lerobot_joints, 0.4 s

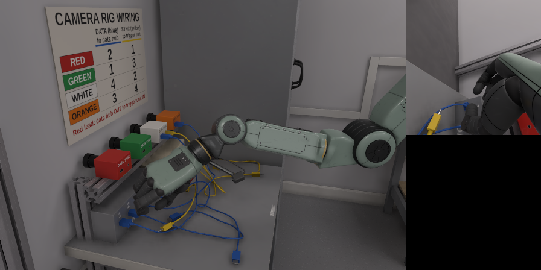R joints -37 31 73 24 -49 -62, 653 516 86, 52 18 -84, 7 96 25, 11, tips 23 35 129, 23 78 130, 8 52 89, -13 48 80. Torso joints 631. Camera 197 963 512, 53 -77 -36, -83 -56 0
{"j1.pos": -37.3, "j2.pos": 30.8, "j3.pos": 72.6, "j4.pos": 23.7, "j5.pos": -48.7, "j6.pos": -61.6, "grip.pos": 9, "thumb_x.pos": 22.6, "thumb_y.pos": 35.4, "thumb_z.pos": 128.6, "index_x.pos": 23.3, "index_y.pos": 77.9, "index_z.pos": 130.5, "middle_x.pos": 7.9, "middle_y.pos": 52.4, "middle_z.pos": 88.8, "ring_x.pos": -13.5, "ring_y.pos": 48.1, "ring_z.pos": 79.5, "t1.pos": 630.9}

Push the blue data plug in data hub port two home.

{"j1.pos": -39.8, "j2.pos": 28.9, "j3.pos": 77.2, "j4.pos": 6.4, "j5.pos": -48.8, "j6.pos": -25.4, "grip.pos": 9, "thumb_x.pos": 22.5, "thumb_y.pos": 34.9, "thumb_z.pos": 128.8, "index_x.pos": 23.2, "index_y.pos": 78.0, "index_z.pos": 130.9, "middle_x.pos": 7.9, "middle_y.pos": 52.6, "middle_z.pos": 88.9, "ring_x.pos": -13.5, "ring_y.pos": 48.1, "ring_z.pos": 79.7, "t1.pos": 630.8}
